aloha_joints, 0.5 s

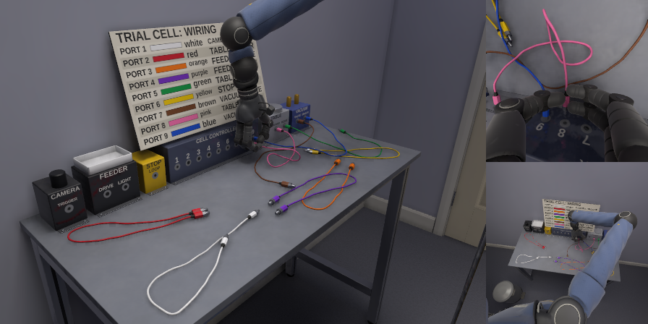R joints 94 54 -123 95 -74 -7 63, 697 -534 44, -10 -23 -97, 36 90 -25, 2, tips 0 -14 160, 15 8 161, -15 12 161. Torso joints 793. Camera 330 552 505, 33 -85 -41, -93 -36 0
[1.645, 0.937, -2.138, 1.660, -1.288, -0.117, 1.106, 0.01, 0.000, -0.014, 0.160, 0.015, 0.008, 0.161, -0.015, 0.012, 0.161, 0.793]

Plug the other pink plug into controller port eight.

[1.642, 0.933, -2.136, 1.648, -1.284, -0.118, 1.097, 0.00, 0.000, 0.003, 0.148, 0.015, -0.007, 0.151, -0.015, -0.003, 0.152, 0.793]
